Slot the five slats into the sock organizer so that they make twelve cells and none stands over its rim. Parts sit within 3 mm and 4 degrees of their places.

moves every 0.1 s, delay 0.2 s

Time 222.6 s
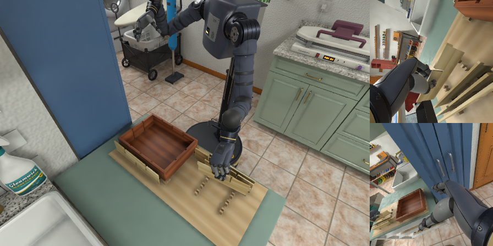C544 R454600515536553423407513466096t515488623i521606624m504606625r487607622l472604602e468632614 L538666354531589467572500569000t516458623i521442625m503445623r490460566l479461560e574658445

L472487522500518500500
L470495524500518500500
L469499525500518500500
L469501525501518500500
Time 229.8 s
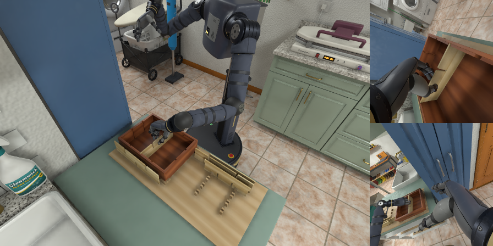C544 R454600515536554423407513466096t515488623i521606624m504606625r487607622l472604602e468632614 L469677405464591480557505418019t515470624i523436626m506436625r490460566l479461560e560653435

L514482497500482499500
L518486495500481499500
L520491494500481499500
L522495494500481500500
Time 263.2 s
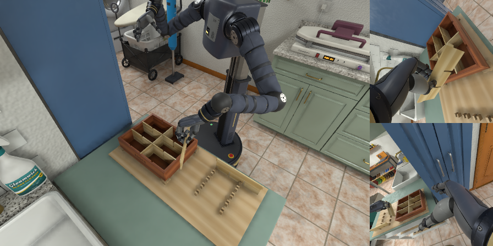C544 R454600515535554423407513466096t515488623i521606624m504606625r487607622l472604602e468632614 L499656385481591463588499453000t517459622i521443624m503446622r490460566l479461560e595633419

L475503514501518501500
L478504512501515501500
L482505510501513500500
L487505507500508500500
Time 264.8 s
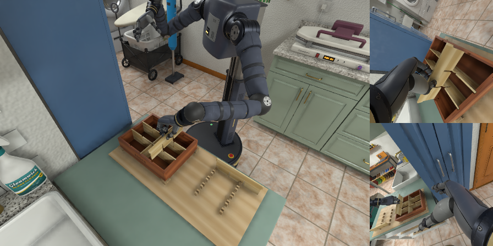C544 R454600515536554423407513466096t515488623i521606624m504606625r487607622l472604602e468632614 L481663394471593479561501420000t517459622i521443624m503447622r490460566l479461560e578631413

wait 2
L500502500500501500500
L501504500
L500505500
L500505500
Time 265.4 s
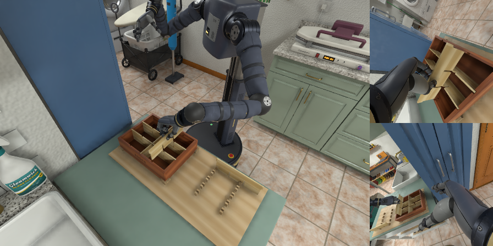C544 R454600515536554423407513466096t515488623i521606624m504606625r487607622l472604602e468632614 L482663394471593479560501420000t517459622i521443624m503447622r490460566l479461560e578632413

L499505499
L499505499
L500505500
L501506501499500501500
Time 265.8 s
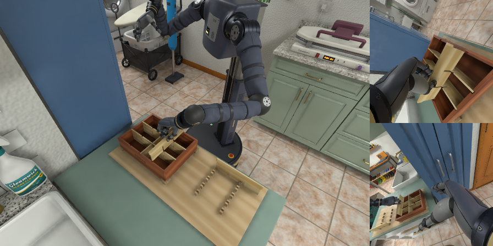C544 R454600515536554423407513466096t515488623i521606624m504606625r487607622l472604602e468632614 L481666394471593479560501420000t517459622i521443624m503447622r490460566l479461560e578632413

L501506501498500501500
L501505502498500502500
L502505502497500502500
L502504502497500502500
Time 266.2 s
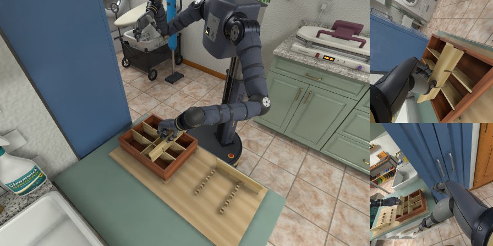C544 R454600515536554423407513466096t515488623i521606624m504606625r487607622l472604602e468632614 L481668394470593478560500420000t517459622i521443624m503447622r490460566l479461560e579634415

L501502502
hold
hold
L500501500
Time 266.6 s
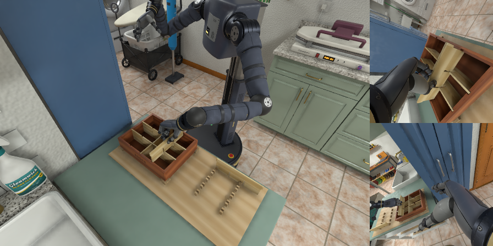C544 R454600515536554423407513466096t515488623i521606624m504606625r487607622l472604602e468632614 L482670395467591475560499420000t517459622i521443624m503447622r490460566l479461560e581634416

L501503500
L501504500
L501505500
L501506500
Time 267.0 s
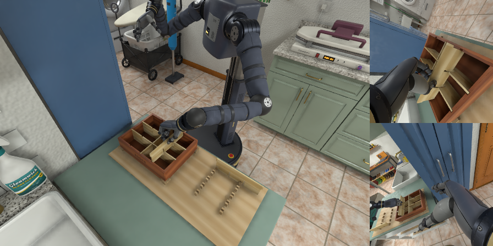C544 R454600515536554423407513466096t515488623i521606624m504606625r487607622l472604602e468632614 L482670395467591475560499420000t517459622i521443624m503447622r490460566l479461560e581635416

L502506500
L502506501501500500500
L502506501
L501499501500500500500
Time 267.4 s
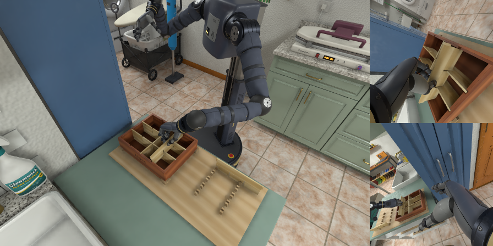C544 R454600515536554423407513466096t515488623i521606624m504606625r487607622l472604602e468632614 L482672394467591475560500420000t517459622i521443624m503447622r490460566l479461560e581635416

hold
hold
hold
hold
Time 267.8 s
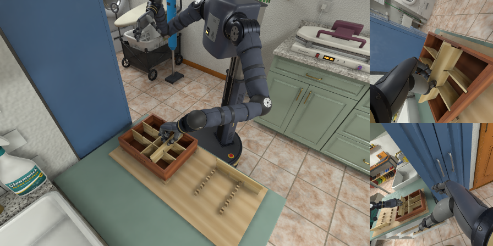C544 R454600515536554423407513466096t515488623i521606624m504606625r487607622l472604602e468632614 L482672394467591475560500420000t517459622i521443624m503447622r490460566l479461560e581635416

L501500501
L501500501
L502498502499500500500
L502495502
L501494503497501501500
L500494503496501502500
L500496502497501502500
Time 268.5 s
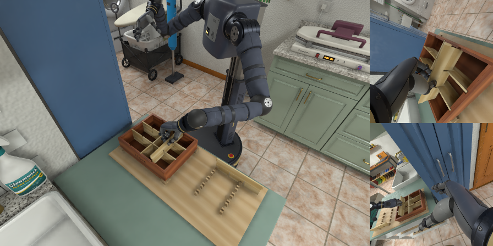C544 R454600515536554423407513466096t515488623i521606624m504606625r487607622l472604602e468632614 L482671394467591474560499420000t517459622i521443624m503447622r490460566l479461560e582635416

hold
hold
hold
L499502500501500499500
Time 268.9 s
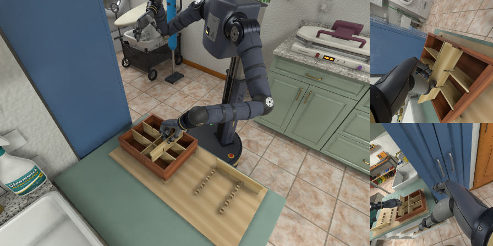C544 R454600515536554423407513466096t515488623i521606624m504606625r487607622l472604602e468632614 L482670395464589471559497419000t517459622i521443624m503447622r490460566l479461560e583635417

L498503499502500498500
L499504499502500498500
L500505499
L501506499
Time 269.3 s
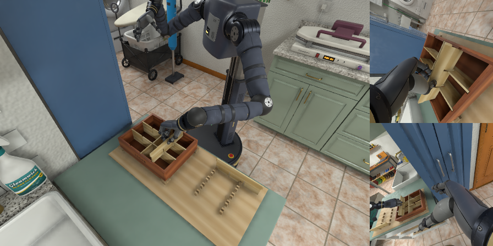C544 R454600515536554423407513466096t515488623i521606624m504606625r487607622l472604602e468632614 L482671395466590473559498419000t517459622i521443624m503447622r490460566l479461560e582635416

L501505499
L501505499
L501505500
L500505500
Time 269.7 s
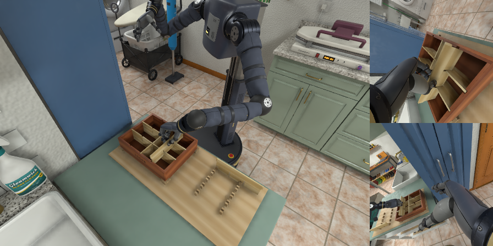C544 R454600515536554423407513466096t515488623i521606624m504606625r487607622l472604602e468632614 L482673394466590473559498419000t517459622i521443624m503447622r490460566l479461560e581635417

L500505500
L500504500
L501505500
L500505500
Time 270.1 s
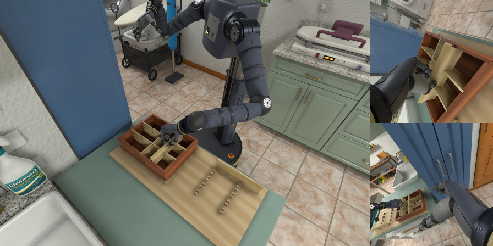C544 R454600515536554423407513466096t515488623i521606624m504606625r487607622l472604602e468632614 L482675394466590473559498419000t517459622i521443624m503447622r490460566l479461560e581636417

L500505500
L500504500
L500505500
L500505500
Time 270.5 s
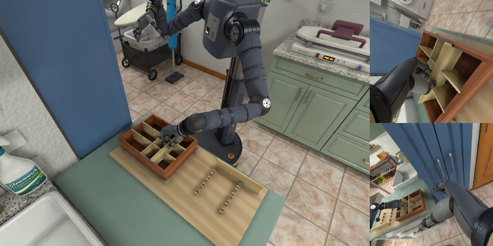C544 R454600515536554423407513466096t515488623i521606624m504606625r487607622l472604602e468632614 L482678394466590473559498419000t517459622i521443624m503447622r490460566l479461560e581637418

L500505501
L500505501
L500505500
L500505500
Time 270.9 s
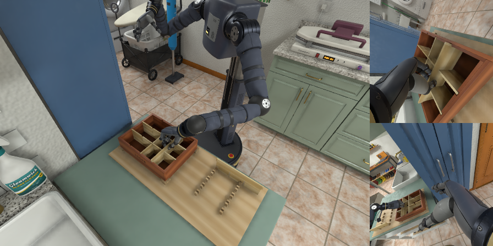C544 R454600515536554423407513466096t515488623i521606624m504606625r487607622l472604602e468632614 L482680394466590473559498419000t517459622i521443624m503447622r490460566l479461560e581638418

L500505500
L500505500
L500504500
L500503500
